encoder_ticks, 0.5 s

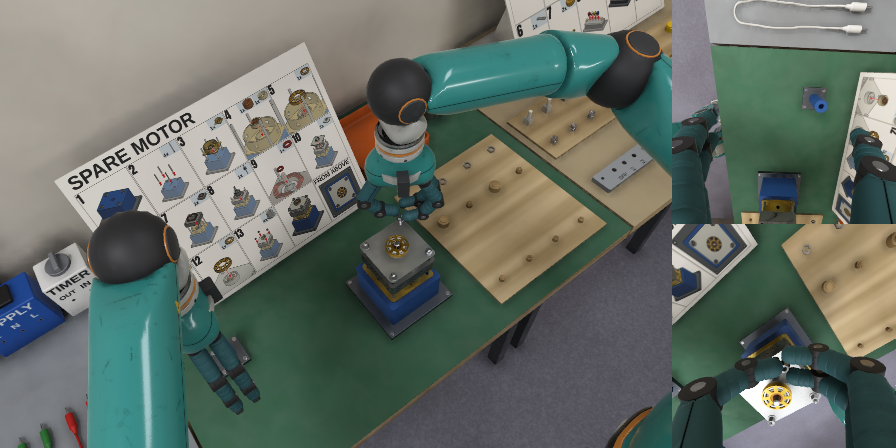R joints 125 52 -68 85 101 -102 -160, 551 -91 140, 1 0 -100, -73 -69 0, 0, tips 0 -10 130, 12 6 130, -12 9 131. L joints 132 64 -82 73 -73 101 25, 596 225 172, 0 0 -100, 97 -25 0, 126, tips 0 76 146, 12 -74 147, -12 -74 147. Torso joints 355. Base. Camera 277 262 778, 44 -36 -82, -75 -65 -11
3466,2634,1269,3013,3194,884,223,0,0,-10,130,12,6,130,-12,9,131,3548,2775,1118,2884,1214,3198,2335,126,0,76,146,12,-74,147,-12,-74,147,355,0,0,2048

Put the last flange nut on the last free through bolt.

3455,2636,1268,3023,3188,892,226,0,0,-8,128,12,6,130,-12,5,129,3548,2775,1118,2884,1214,3198,2335,126,0,76,146,12,-74,147,-12,-74,147,355,0,0,2048
